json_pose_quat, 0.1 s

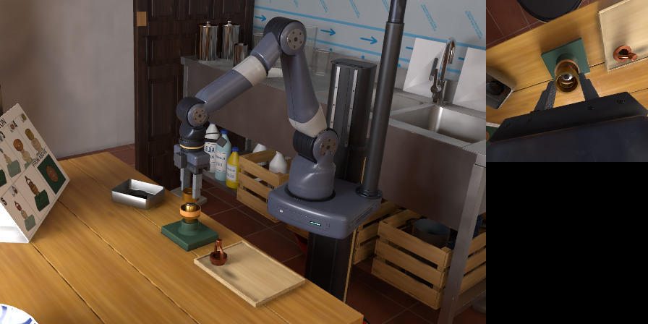R 470 -160 145, 0 0 -100, 30 95 0, 46. Camera 1556 733 786, -77 -52 -36, -57 82 6
{"arm": {"position": [0.470, -0.160, 0.145], "rotation": [0.001, 0.150, 0.989, 0.002], "gripper": 0.046}}

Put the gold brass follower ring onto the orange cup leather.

{"arm": {"position": [0.470, -0.159, 0.140], "gripper": 0.037}}
